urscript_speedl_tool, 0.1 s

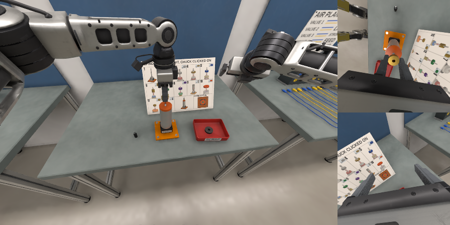R 278 224 427, 23 65 73, 95 0 -30, 110. L -16 276 360, 0 100 0, -9 0 100, 29. Base. Head 0 46. Camera 509, 0 72 70, 100 0 0

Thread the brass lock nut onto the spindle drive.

speedl(in_tool([0.000, 0.000, 0.000, 0.00, 0.00, 0.00]), a=5) # right
rq_move(0) # right
speedl(in_tool([0.002, -0.008, 0.024, 0.00, 0.00, 0.00]), a=5) # left
rq_move(217) # left
set_base([0.000, 0.000, 0.00])
set_head([0.00, 0.00])
